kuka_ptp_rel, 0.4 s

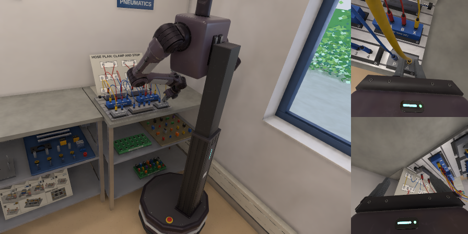R joints -28 42 30 114 -70 -19 47, 409 -362 1031, 49 30 -82, -52 86 1, 110. L joints 39 0 -105 89 -20 -82 118, 301 -153 911, 57 -9 -82, -16 -99 0, 24. Torso joints 914. Base. Camera -482 1031 1612, 43 -75 -51, -82 -56 14

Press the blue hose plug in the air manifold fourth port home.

R: PTP_REL {A1 -0.04, A2 -0.02, A3 0.03, A4 -0.01, A5 0.02, A6 0.02, A7 -0.05}
L: PTP_REL {A1 -2.27, A2 1.52, A3 3.16, A4 5.59, A5 -1.42, A6 -5.01, A7 -1.82}
